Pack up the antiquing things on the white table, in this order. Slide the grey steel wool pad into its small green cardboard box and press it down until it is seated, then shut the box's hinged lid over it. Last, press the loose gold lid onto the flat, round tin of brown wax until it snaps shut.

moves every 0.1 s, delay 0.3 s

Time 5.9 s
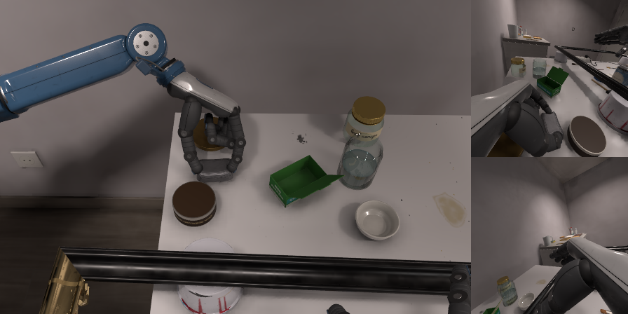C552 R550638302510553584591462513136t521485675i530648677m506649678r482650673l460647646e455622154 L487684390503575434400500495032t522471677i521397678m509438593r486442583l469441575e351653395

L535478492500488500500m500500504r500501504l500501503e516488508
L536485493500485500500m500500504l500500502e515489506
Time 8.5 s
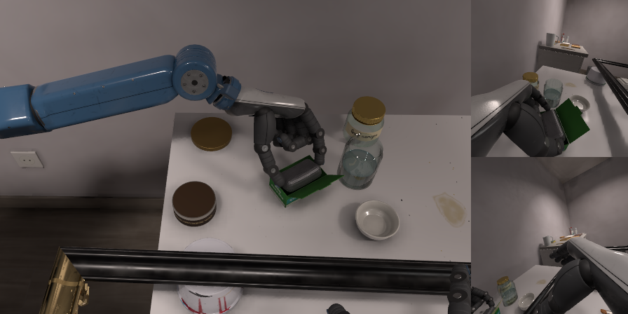C552 R550638302510553584591461513136t521485675i530648677m506649678r482650673l460647646e455622154 L529677382534575444415500448052t521484677i521382678m509438605r486443593l470445584e372647387

L499498500
hold
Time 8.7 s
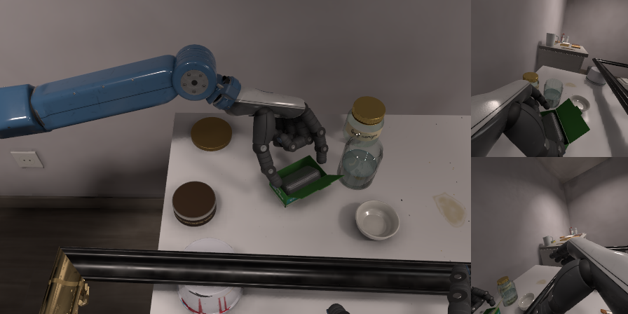C552 R550638302510553584591461513136t521485675i530648677m506649678r482650673l460647646e455622154 L529677382534575444415500448059t521489676i521378678m509438605r486443594l470445585e372647387

L499497500
L499495500
hold
L499497500
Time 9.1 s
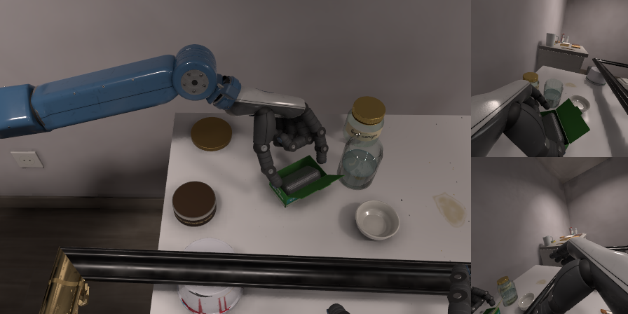C552 R550638302510553584591462513136t521485675i530648677m506649678r482650673l460647646e454622154 L529677382534575444415500448058t521488677i521379678m509438605r486443594l470445585e372647387

hold
L499498500
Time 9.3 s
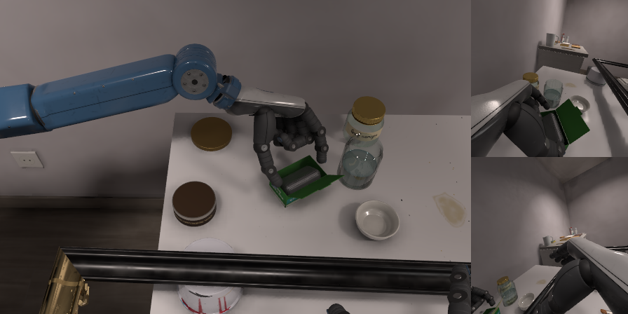C552 R550638302510553584591462513136t521485675i530648677m506649678r482650673l460647646e454622154 L529676382534575444415500448058t521488677i521379678m509438605r486443594l470445585e372647387

hold
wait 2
L498498500
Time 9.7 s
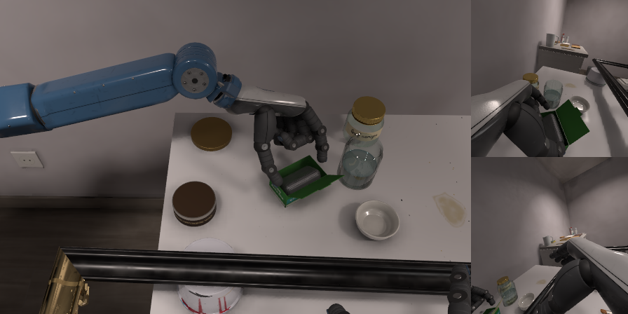C552 R550638302510553584591462513136t521485675i530648677m506649678r482650673l460647646e454622154 L529675382534575444415500448058t521488677i521379678m509438605r486443594l470445585e372647387

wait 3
L485496488
L474494478
L473499476
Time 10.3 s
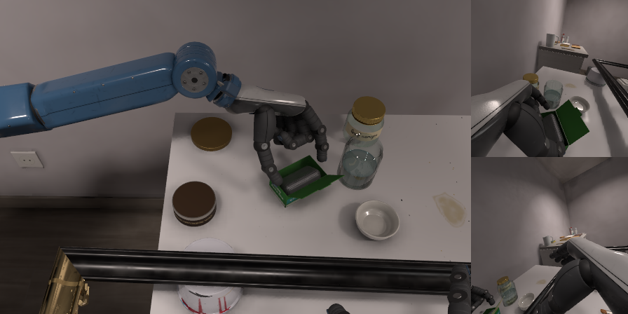C552 R550638302510553584591462513136t521485675i530648677m506649678r482650673l460647646e454622154 L529675383534575444415500448058t521488677i521379678m509438605r486443594l470445585e372647387

L481506483
L490515491
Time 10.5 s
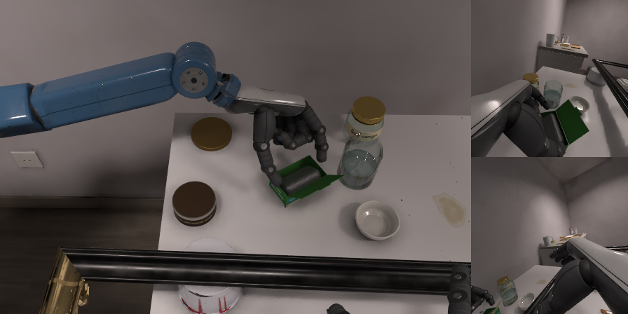C552 R550638302510553584591462513136t521485675i530648677m506649678r482650673l460647646e454622154 L527675381534575444415500448058t521488677i521379678m509438605r486443594l470445585e370648387

L497518497
L499518500
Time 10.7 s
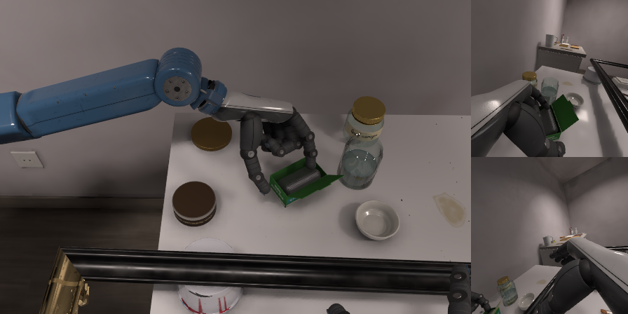C552 R549638302510553584591461513136t521485675i530648677m506649678r482650673l460647646e455622154 L521674376535575445415501447058t521488677i521379678m509438605r486443594l470445585e364652386

L498515501
L497509501
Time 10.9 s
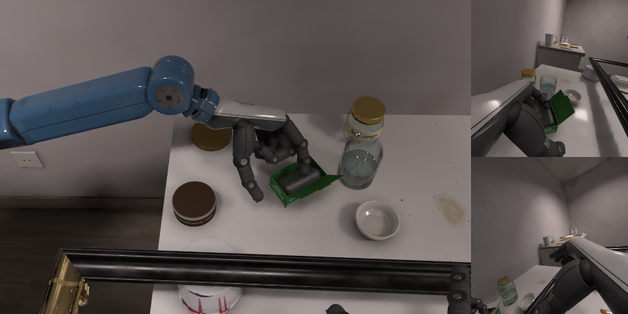C552 R549638301510553584591461513136t521485675i530648677m506649678r482650673l460647646e454622154 L519677374535575444415500447058t521488677i521379678m509438605r486443594l470445585e362654384

L498501500501500501500
L499487499506500505500
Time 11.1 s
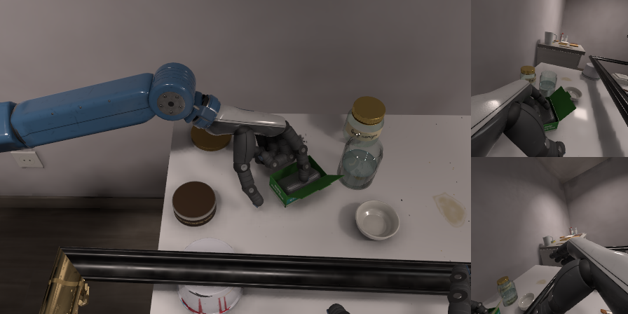C552 R550638302510553584591462513136t521485675i530648677m506649678r482650673l460647646e455622154 L519681374535575444415500448058t521488677i522379678m509438605r486443594l470445585e362655384

L500474498512500509500
L501461497516500511500e526476515
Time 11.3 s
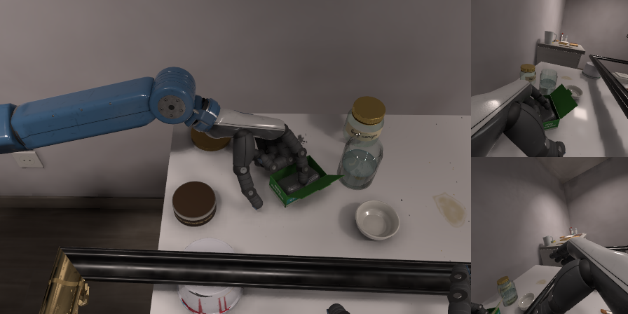C552 R550638302510553584591461513136t521485675i530648677m506649678r482650673l460647646e455622154 L519683374535575444415500448058t521488677i522379678m509438605r486443594l470445585e361655383

L501459496516500510500
L500470498511500507500
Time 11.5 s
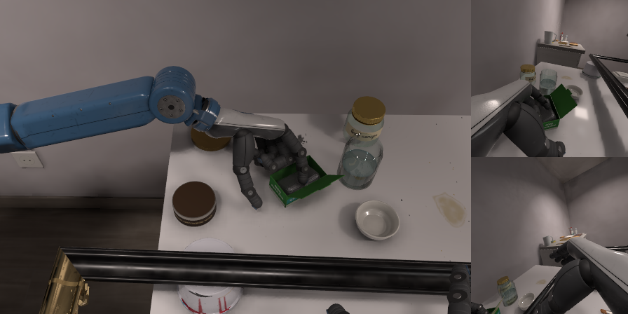C552 R550638302510553584591461513136t521485675i530648677m506649678r482650673l460647646e455623154 L519682374533577446415500448058t521488677i522379678m509438605r486443594l470445585e362654384

L499487499
hold
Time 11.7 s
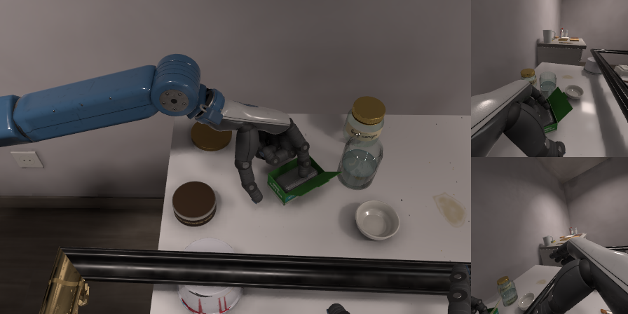C552 R550638302510553584591462513136t521485675i530648677m506649678r482650673l460647646e455623154 L519675374528585455415500448058t521488677i521379678m509438605r486443594l470445585e366651386

hold
L499515498500500500500
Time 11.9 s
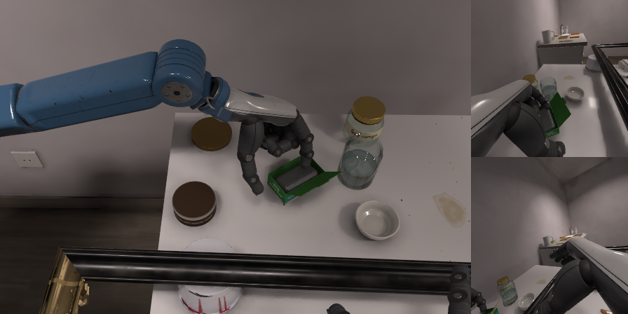C552 R550638302510553584591462513136t521485675i530648677m506649678r482650673l460647646e455622154 L519669374524590463415501447058t521488677i521379678m509438605r486443594l470445585e371647389

L499529496500498500500
L499532496
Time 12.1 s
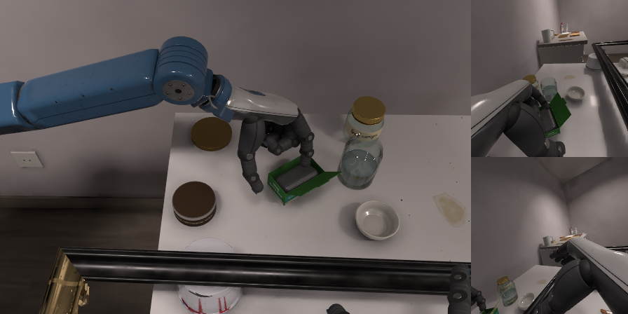C552 R550638302510553584591462513136t521485675i530648677m506649678r482650673l460647646e455622154 L519669374523590464415500447058t521488677i521379678m509438605r486443594l470445585e371646389

L500521498
L499515500
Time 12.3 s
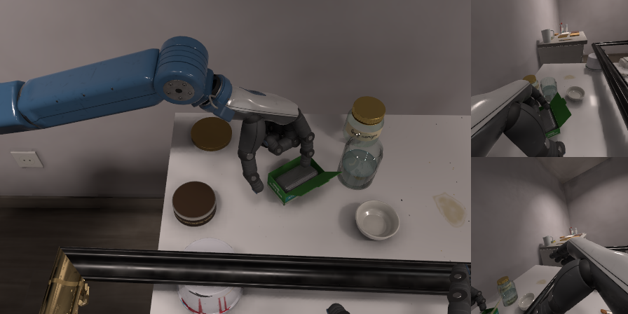C552 R550638302510553584591461513136t521485675i530648677m506649678r482650673l460647646e455622154 L519670374523590464415500447058t521488677i521379678m509438605r486443594l470445585e371647388

L498512500
L498505501
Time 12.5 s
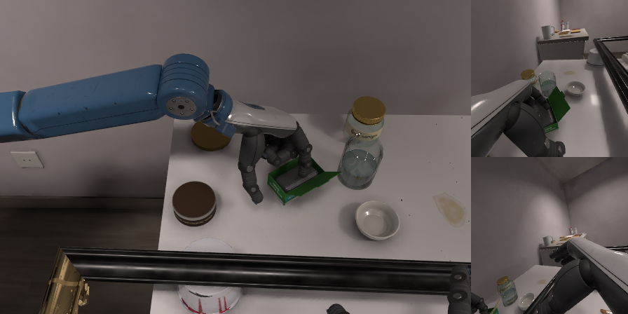C552 R550638302510553584591462513136t521485675i530648677m506649678r482650673l460647646e454622154 L519678373523590464416499446058t521488677i521379678m509438605r486443594l470445585e370649386

L498498501
L498492501
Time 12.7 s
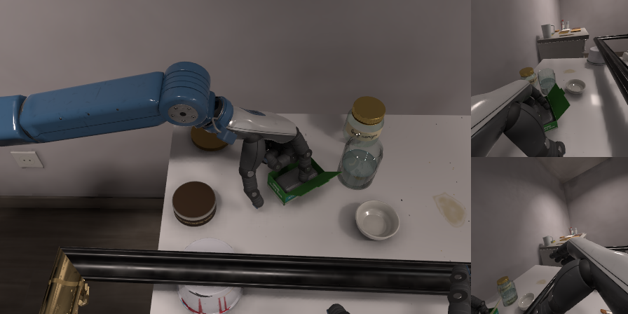C552 R550638302510553584591462513136t521485675i530648677m506649678r482650673l460647646e454622154 L519681373523590464416500446058t521488677i521379678m509438605r486443594l470445585e369650385

L498486500
L498472501
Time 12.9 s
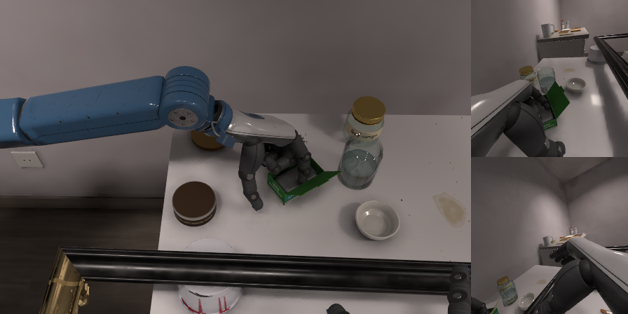C552 R550638302510553584591461513136t521485675i530648677m506649678r482650673l460647646e454622154 L519682373523590464416500446058t521488677i522379678m509438605r486443594l470445585e369650385

L498462501
L498470501e509489509
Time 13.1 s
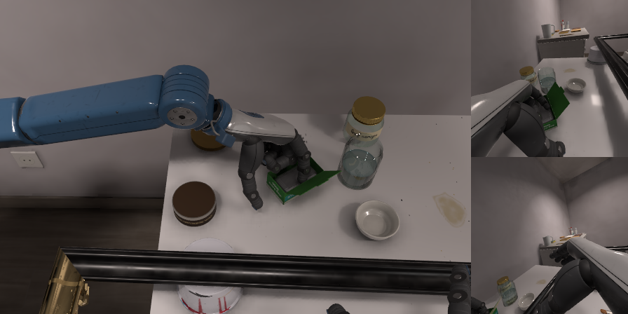C552 R550638302510553584591462513136t521485675i530648677m506649678r482650673l460647646e455622154 L519681373523590464416500446058t521488677i521379678m509438605r486443594l470445585e369650385

L499487500
hold
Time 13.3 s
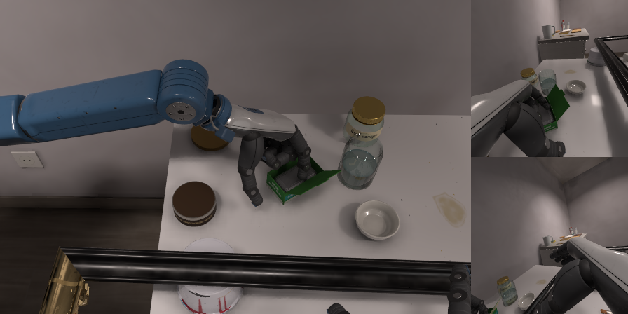C552 R550638302510553584591462513136t521485675i530648677m506649678r482650673l460647646e455622154 L519677374523590464416500446058t521488677i521379678m509438605r486443594l470445585e369649386

hold
L506479489507500505500
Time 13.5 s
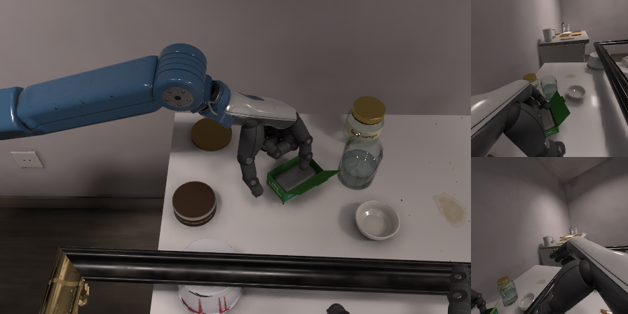C552 R550638302510553584591461513136t521485675i530648677m506649678r482650673l460647646e455622154 L519670374524590464416500446058t521488677i521379678m509438605r486443594l470445585e371647388

L513463477513499509500
L523463462517500511500e557458494
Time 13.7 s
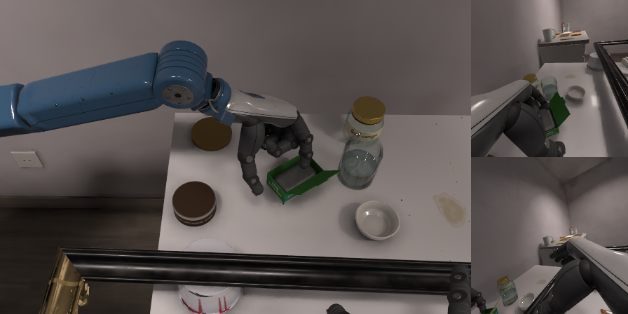C552 R550638302510553584591462513136t521485675i530648677m506649678r482650673l460647646e455623154 L519670374523590464416500446058t521488677i521379678m509438605r486443594l470445585e371647388

L526484458518500512500e558447498
R499499500 L525500461518501512500e555443497
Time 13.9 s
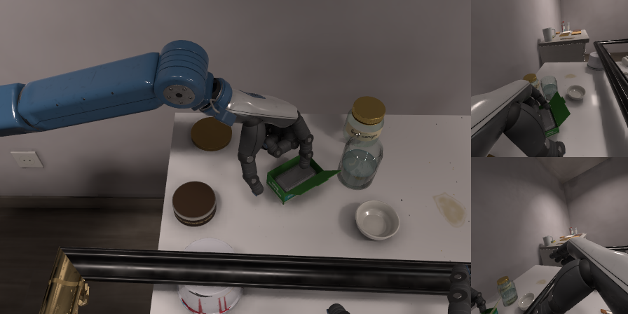C552 R550638302510553584591461513136t521485675i530648677m506649678r482650673l460647646e455623154 L519668373521592466416499446058t521488677i521379678m509438605r486443594l470445585e373646388

R499498500 L519509470516500511500e547448492
L508518486511500507500e528466496
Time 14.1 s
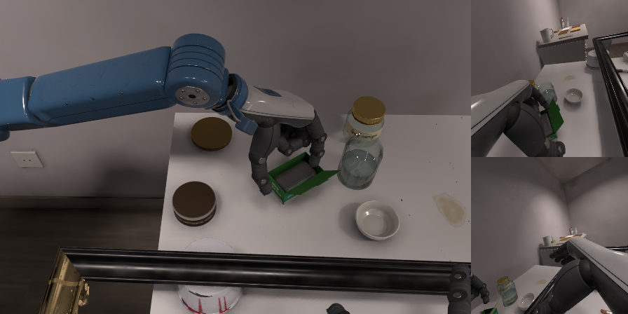C552 R550638302510553584591461513136t521485675i530648677m506649678r482650673l460647646e455623154 L523660366515596477416500445058t521488677i521379678m509438605r486443594l470445585e384638387

L499520499505500503500e510481505
L491516511e497489516
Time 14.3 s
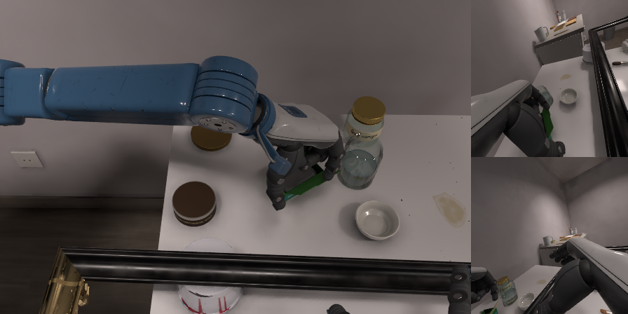C552 R550638302510553584591462513136t521485675i530648677m506649678r482650673l460647646e455622154 L529661358506599490416500445058t521488677i521379678m509438605r486443594l470445585e395627386

R498498501 L489506515e494487521
L489495515e494483522
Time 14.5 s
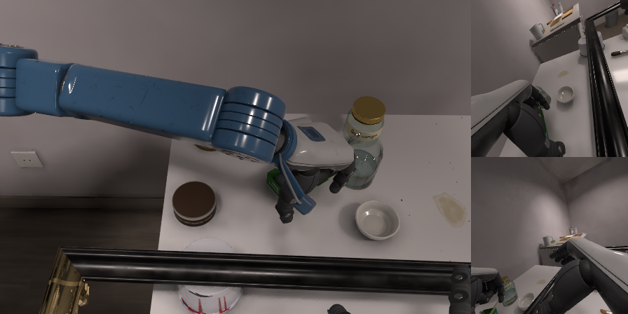C552 R550638302510553584591462513136t521485675i530648677m506649678r482650673l460647646e455622154 L531664355500600499416500445058t521488677i521379678m509438605r486443594l470445585e402619385

L489489514e495480522
L488489515e494485519
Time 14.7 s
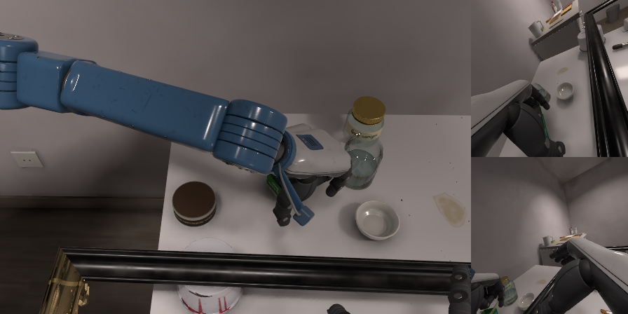C552 R550638302510553584591461513136t521485675i530648677m506649678r482650673l460647646e455623154 L530669357499600501416500445058t521488677i521379678m509438605r486443594l470445585e401616388

R498499499 L486493518
L485497520
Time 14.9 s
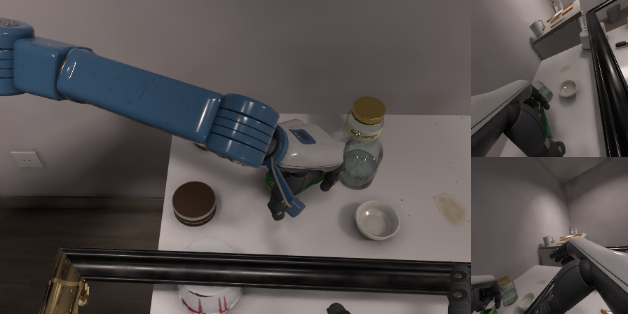C552 R550638302510553584591461513136t521485675i530648677m506649678r482650673l460647646e455623154 L528669360500600500416500445058t521488677i521379678m509438605r486443594l470445585e400613393

R498498500 L484502520
L484507520
